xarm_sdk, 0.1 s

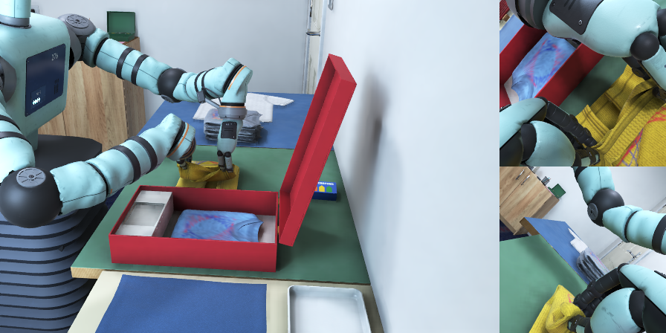R 446 -37 60, 0 37 -93, 0 93 37, 0, tips 12 36 103, 19 46 105, 5 47 105. L 545 -35 62, 0 38 -93, 0 93 38, 0, tips 14 -35 103, 18 -46 105, 3 -43 104. Base. Camera 663 -1020 512, -6 91 -41, 100 7 2
right.set_servo_cartesian([446.0, -36.5, 60.5, 158.3, -0.2, 179.9])
right.set_gripper_position(0)
right.move_thumb(12.2, 35.8, 102.5)
right.move_index(19.0, 46.2, 105.1)
right.move_middle(4.6, 46.6, 105.0)
left.set_servo_cartesian([545.0, -35.3, 62.5, 158.0, 0.1, -179.8])
left.set_gripper_position(0)
left.move_thumb(13.7, -35.4, 103.4)
left.move_index(18.2, -46.5, 105.3)
left.move_middle(3.0, -43.4, 103.9)
base.move(0.0, 0.0, 0.0)

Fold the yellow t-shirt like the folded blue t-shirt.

right.set_servo_cartesian([445.7, -49.6, 51.0, 157.2, -0.1, 179.9])
right.move_thumb(16.4, 59.8, 89.6)
right.move_index(15.8, 26.6, 94.9)
right.move_middle(4.3, 36.5, 99.8)
left.set_servo_cartesian([544.8, -47.2, 52.9, 156.8, 0.2, -179.8])
left.move_thumb(16.7, -60.7, 89.7)
left.move_index(16.0, -26.8, 95.2)
left.move_middle(4.0, -35.6, 99.7)
base.move(0.0, 0.1, 0.0)
